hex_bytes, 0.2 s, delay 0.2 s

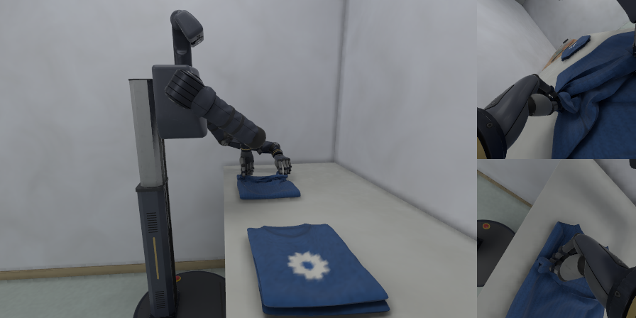R 22 399 1300, -2 88 -48, 4 48 87, 0, tips 14 35 124, 21 50 125, 3 50 126, -12 48 122, -27 49 109. L 232 407 1313, 8 87 -49, -14 50 86, 0, tips 16 -43 125, 22 -56 127, 1 -51 125, -13 -47 122, -28 -50 109. Base. Camera 447, 0 23 97, 100 2 0

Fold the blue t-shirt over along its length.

8008008008008008009D17FB7768088018887F080184B7F080781B7EF8048327FB8008008008008008009A47F48AE8077FF7827FC80E7907FD8167E47EF8087CE7F9800800800
